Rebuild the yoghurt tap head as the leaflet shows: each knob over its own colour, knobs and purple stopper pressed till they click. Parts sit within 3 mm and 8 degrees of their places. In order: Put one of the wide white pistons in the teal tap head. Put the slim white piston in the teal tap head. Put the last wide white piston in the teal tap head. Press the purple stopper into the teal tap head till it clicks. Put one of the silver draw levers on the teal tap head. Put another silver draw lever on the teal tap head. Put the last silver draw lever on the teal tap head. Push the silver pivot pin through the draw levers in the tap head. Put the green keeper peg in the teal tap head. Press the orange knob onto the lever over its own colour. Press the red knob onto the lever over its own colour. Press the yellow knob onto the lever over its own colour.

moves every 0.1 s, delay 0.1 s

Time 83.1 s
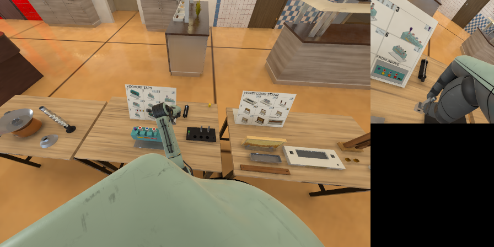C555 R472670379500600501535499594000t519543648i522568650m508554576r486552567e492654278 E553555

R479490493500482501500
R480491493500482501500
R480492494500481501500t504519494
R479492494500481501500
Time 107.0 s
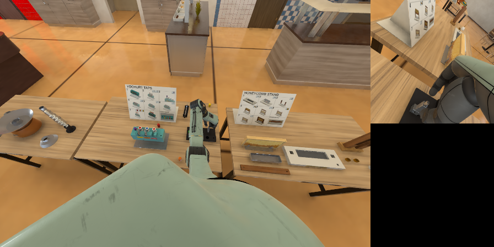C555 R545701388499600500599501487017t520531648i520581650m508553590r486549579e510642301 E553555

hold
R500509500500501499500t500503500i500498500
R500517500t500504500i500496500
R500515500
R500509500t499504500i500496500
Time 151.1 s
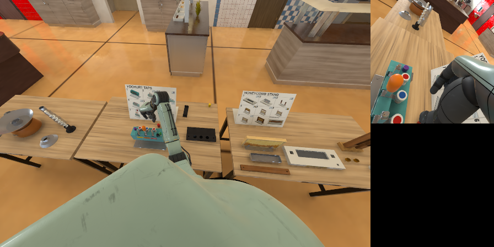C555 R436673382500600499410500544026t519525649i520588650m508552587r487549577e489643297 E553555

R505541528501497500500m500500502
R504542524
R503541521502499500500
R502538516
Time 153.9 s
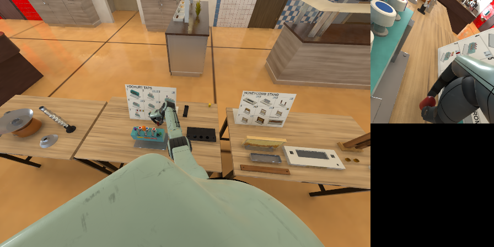C555 R439704397500600501408500540008t519535648i521573650m508553584r487549574e490636306 E553555

R501466486
R501465483499502500500m500500496r500501497
R502463479499502500500
R502461475499503500500m500500497r500501497
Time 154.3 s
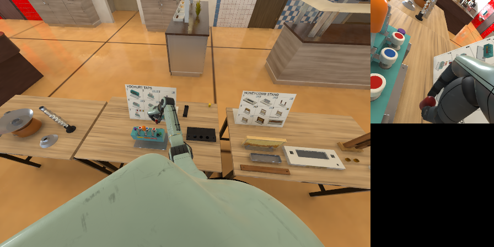C555 R440689390500600501409499542008t519535648i521573650m508553579r487550570e491643298 E553555

R501461472499504500500m500501497
R500460469499505500500
R500460466499506500500
R500463465499507499500
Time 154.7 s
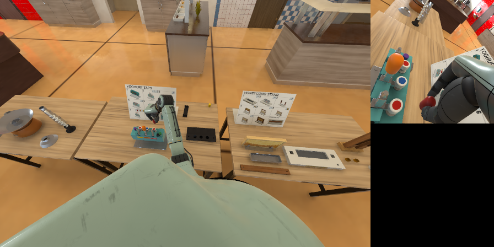C555 R440671378499600501413499549009t519535648i521573650m508554576r487551568e492648289 E553555

R500468465498508499500
R500477467498508500500
R500487472499507500500
R501498480499505500500
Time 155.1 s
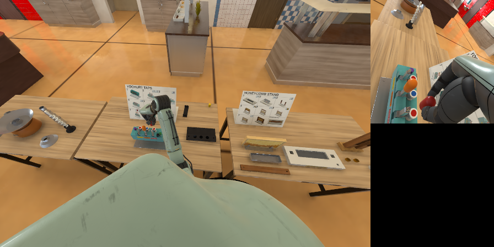C555 R441659363499600501419499559009t519535648i521573650m508554576r487551568e491653282 E553555

R501505489499503500500
hold
hold
R500500500499500499500
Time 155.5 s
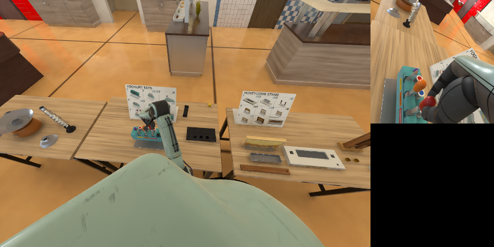C555 R441660359499600501422499562009t519535648i521573650m508554576r487551568e492654279 E553555

hold
R500500499500500500500
R500501500
R499503501499500500500
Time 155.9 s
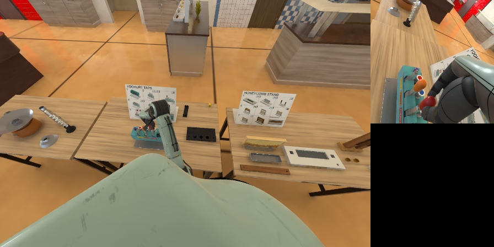C555 R441660358500600500422500562009t519535648i521573650m508554576r487551568e492654279 E553555

R498505502
R499506501
R500508500
R500509500
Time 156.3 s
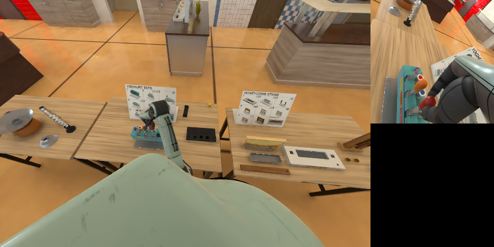C555 R440662359500600499422501562009t519535648i521573650m508554576r487551568e492654278 E553555

R500509500
R500507500
R500505500
R500504499
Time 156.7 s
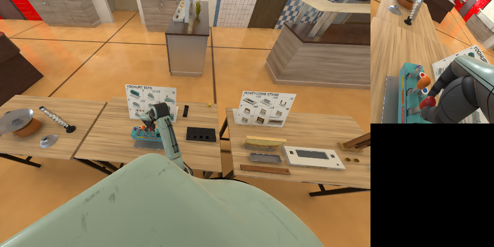C555 R440665359500600499422500562009t519535648i521573650m508554576r487551568e492655277 E553555

R500502499
R500498500t503518495r500501499
R500496500
hold
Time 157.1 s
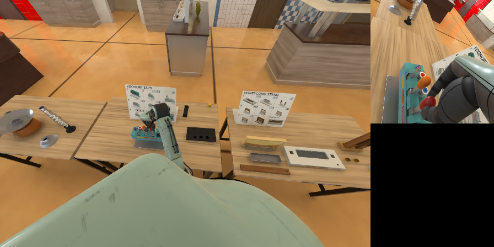C555 R440665359500600499422500562009t520535648i521573650m508554576r486551567e492655277 E553555

hold
R500500500t502516496i502485495
R500501500t501507498i501494498
Rt500499500i500501500
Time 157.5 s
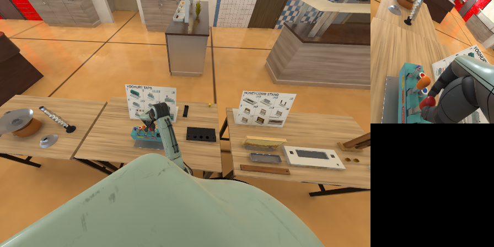C555 R440665359500600499422500562009t520535649i521573650m508554576r486552567e492655277 E553555

R500499500
R501491501t500499500
R505483505500500499500i500501500
R515481514t500498500i499502500
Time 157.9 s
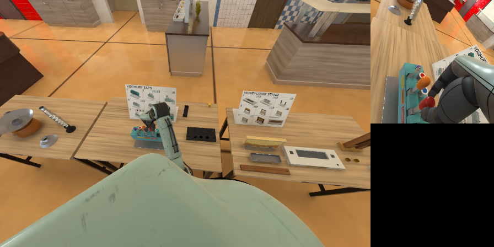C555 R441663359500600499422500562012t520533649i521574650m508554576r486552567e492654280 E553555

R525484524501501499500t500494500i499508500m500499503r500499504
R533486531502501499500t500491500i499510500m500500505r500499506
R537488533503501498500t500491500i499510500m500497507r500499506
R538490533503501497500t500495500m500499508r500499507
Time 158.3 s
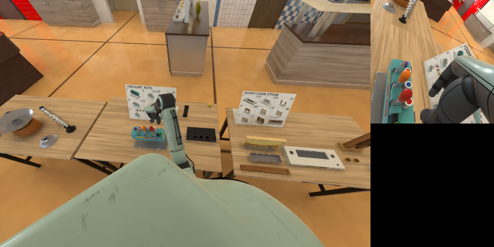C555 R453655371502600502422500563022t520527649i520583650m508553579r487551572e495649289 E553555

R539491533503501497500t500499500m500501505r500499506
R539491533504502497500t500501500m500502505r500498505
R539492533505502497500m500500503
R540493532505502496500m500500503
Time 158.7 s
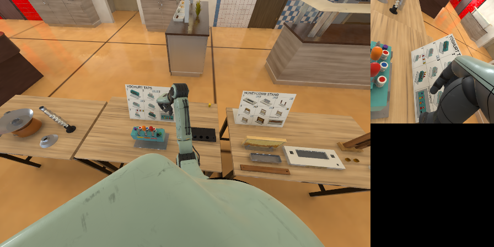C555 R470652386506600506424500565027t520524649i520587650m508553587r487549579e501644298 E553555

R540493532506502496500
R539494532507503495500
R539494532507503495500m500500501
R539494533507503494500
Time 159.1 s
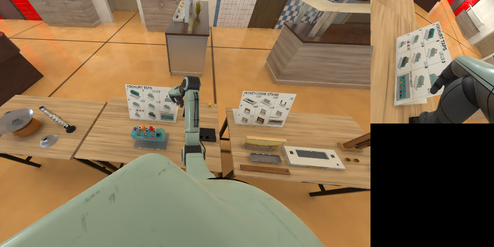C555 R488649401512598515426499567027t520524649i520588650m508553589r487548579e508639305 E553555

R539494533508503494500
R539495532508503493500
R539494532509504492500
R538494532510504492500
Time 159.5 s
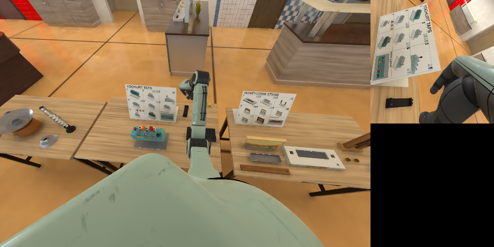C555 R506646416523594524429499571026t520524649i520588650m508552589r487548579e513633311 E553555

R538495532510504491500
R538494532510504491500
R537494532510504491500
R538493533511505490500
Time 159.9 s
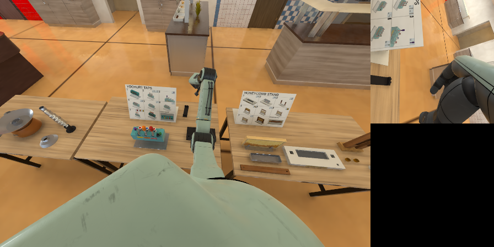C555 R524643431536587534433498574026t520524649i520588650m508552589r487548579e518628315 E553555

R537493533511505490500
R536492533509504491500
R536492532508503492500
R532493529506502494500
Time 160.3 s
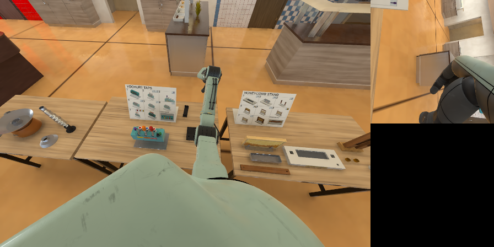C555 R542640446549576542438497579026t520524649i520588650m508552589r487548579e522620321 E553555

R528494525504501496500
R522494519503501497500
R515495514
R507497507
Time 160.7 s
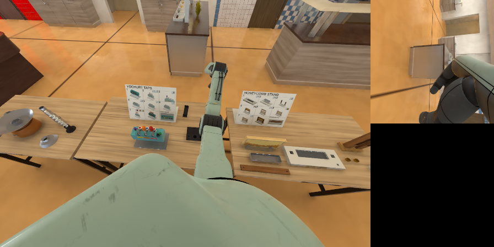C555 R554637456555571544440497580026t520524649i520588650m508552589r487548579e526609327 E553555

R501499502
hold
hold
hold
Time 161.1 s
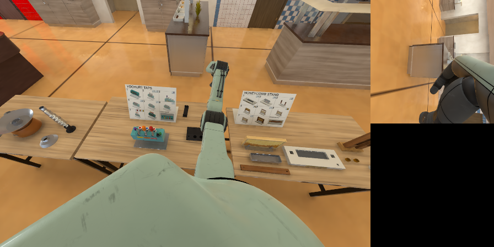C555 R555637458555571545440496580026t520524649i520588650m508552589r487548579e527608327 E553555

R500502500
R500507500e500507500
R500512500e501514500
R500516500e501518500
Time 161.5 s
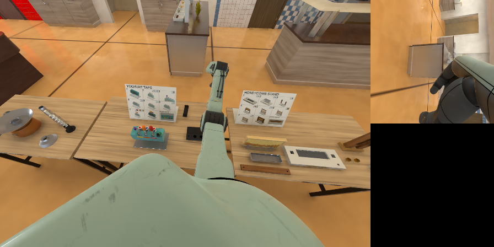C555 R555637458555571545440496580026t520524649i520588650m508552589r487548579e527608327 E553555

R500519500e500519500
R500524500e500521499
R500526500e500522499
R500523500e500522499
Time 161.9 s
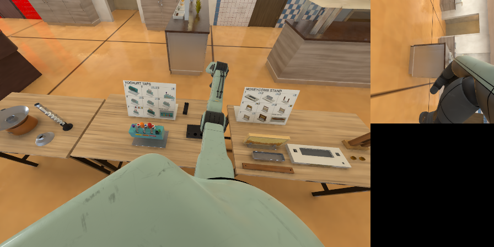C555 R555638458555571545440496580026t520524649i520588650m508552589r487548579e527608327 E553555

R500521500e500521500
R500520500e501521500
R500520499e501521500
R500519499e501520500
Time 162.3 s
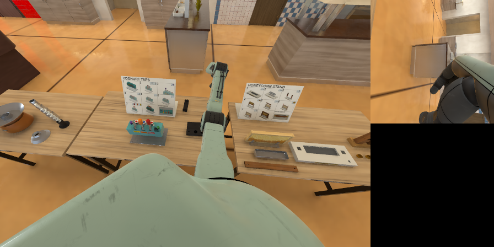C555 R555638458555571545440496580026t520524649i520588650m508552589r487548579e526609327 E553555

R500518500e501519500
R500519500e501520500
R500521500e500521500
R500522500e501521500
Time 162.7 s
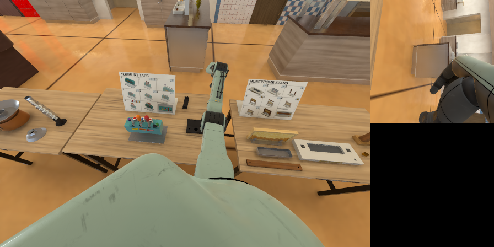C555 R555638458555571545440496580026t520524649i520588650m508552589r487548579e526609327 E553555

R500520500e501520500
R500519500e501520500
R500519500e501521500
R500521500e501522500
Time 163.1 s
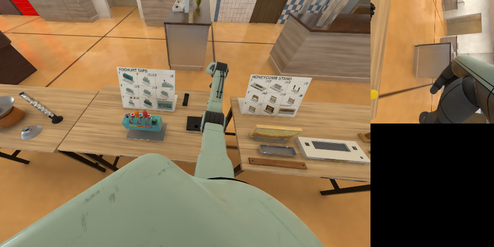C555 R555638458555571545440496580026t520524649i520587650m508552589r487548579e527608327 E553555

R500522500e501522499
R500522499e500522499
R500520499e501520499
R500518500e501519500
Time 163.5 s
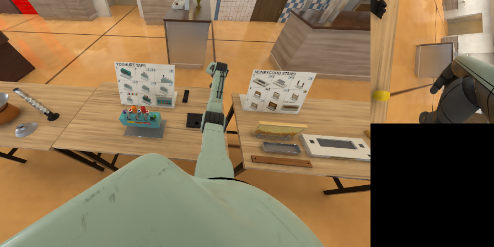C555 R555639458555571545440496580026t520524649i520587650m508552589r487548579e526609327 E553555

R501518500e501519500
R500517500e501519500
R500513500e501518501
R500508500e500513500
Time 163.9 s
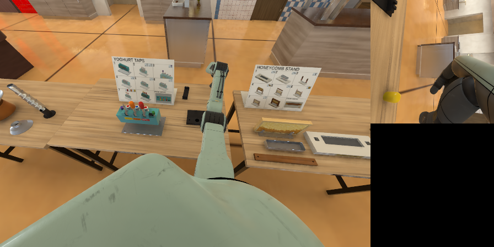C555 R555637458555571545440496580026t520524649i520588650m508552589r487548579e527608327 E553555

R500504500
hold
hold
hold
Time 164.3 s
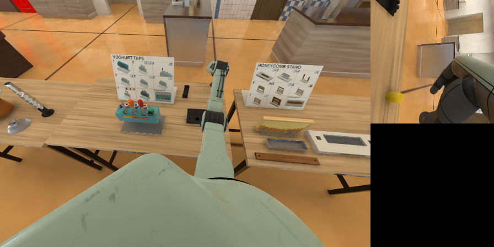C555 R555636458555571545440496580026t520524649i520588650m508552589r487548579e527608327 E553555

R500509500
R500517500
R500523500
R501523500
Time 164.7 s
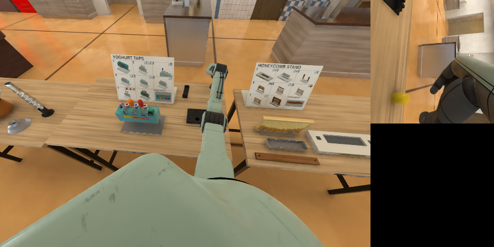C555 R555643458555571545440496580026t520524649i520588650m508552589r487548579e526609327 E553555

R501519499
R500513499
R500507500
hold
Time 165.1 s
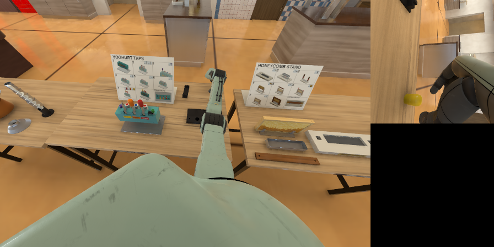C555 R555649458555571545440496580026t520524649i520588650m508552589r487548579e526610326 E553555

R500500500
hold
R500502499t500502500i500496499
R500510499t500505500i501493500
R500518499
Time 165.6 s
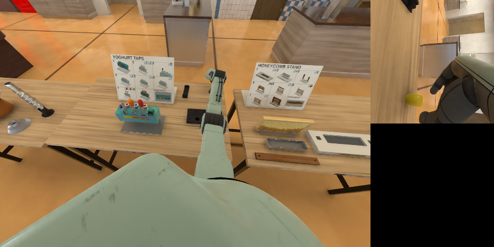C555 R555651458555571545440496580023t520526649i520584650m508552589r487548579e526610326 E553555

R500517499t500504500i501495500
R500511499t500504500i501494500
R500505499i500494500
Rt500504500i500495500
